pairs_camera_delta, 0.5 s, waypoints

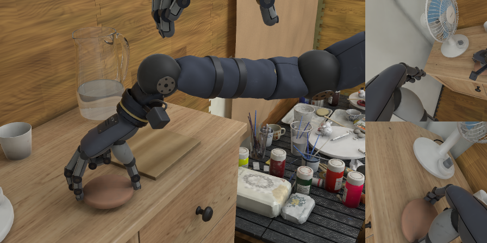R -135 116 752, 1 89 45, -98 10 -18, 84, tips 15 -5 124, 24 93 126, 6 94 125, -10 40 60, -21 39 54. L 38 -111 454, 1 89 45, 98 -10 18, 96, tips 15 12 123, 21 -106 124, 4 -106 125, -13 -107 122, -28 -104 102. Camera 468, -1 -89 -45

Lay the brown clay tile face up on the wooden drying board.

R: position x=-1 y=-20 z=-9 grip=-15 thumb thumb_x=+0 thumb_y=+11 thumb_z=+1 index index_x=+0 index_y=-5 index_z=+0 middle middle_x=+0 middle_y=-5 middle_z=+0 ring ring_x=+0 ring_y=+1 ring_z=-3 little little_x=+0 little_y=+1 little_z=-2 | L: position x=+0 y=+0 z=+0
